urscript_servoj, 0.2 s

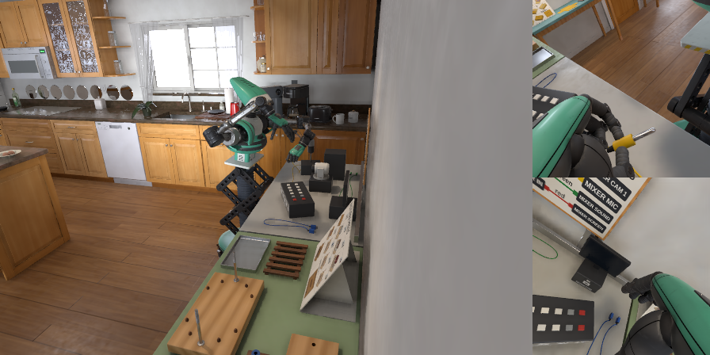R joints 33 102 11 103 102 -87 15, 408 -435 420, 0 0 -100, 100 0 0, 96, tips 15 -12 123, 21 106 124, 4 106 125, -13 107 122, -28 104 102. L joints 91 29 -89 102 121 -71 -39, 331 -37 139, -28 10 -95, 35 94 0, 1, tips 18 -35 105, 20 -57 107, 7 -45 63, -10 -43 56, -22 -42 51. Torso joints 253. Base. Camera 950 -2034 899, -34 86 -38, 93 36 -3
servoj([0.5810, 1.7853, 0.1871, 1.7919, 1.7770, -1.5265, 0.2562]) # right
rq_move(0) # right
set_thumb([0.015, -0.012, 0.123]) # right
set_index([0.021, 0.106, 0.124]) # right
set_middle([0.004, 0.106, 0.125]) # right
set_ring([-0.013, 0.107, 0.122]) # right
set_little([-0.028, 0.104, 0.102]) # right
servoj([1.5827, 0.5148, -1.5465, 1.7836, 2.1159, -1.2327, -0.6773]) # left
rq_move(252) # left
set_thumb([0.018, -0.035, 0.105]) # left
set_index([0.020, -0.057, 0.107]) # left
set_middle([0.007, -0.045, 0.063]) # left
set_ring([-0.010, -0.043, 0.056]) # left
set_little([-0.022, -0.042, 0.051]) # left
set_torso([0.253])
set_base([0.000, 0.000, 0.0000])

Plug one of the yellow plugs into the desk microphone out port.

servoj([0.5786, 1.7883, 0.1896, 1.7909, 1.7799, -1.5257, 0.2560]) # right
servoj([1.5687, 0.4672, -1.5416, 1.7436, 2.1592, -1.4163, -0.9132]) # left
rq_move(255) # left
set_thumb([0.020, -0.047, 0.098]) # left
set_index([0.021, -0.044, 0.099]) # left
set_middle([0.007, -0.045, 0.064]) # left
set_little([-0.021, -0.041, 0.051]) # left
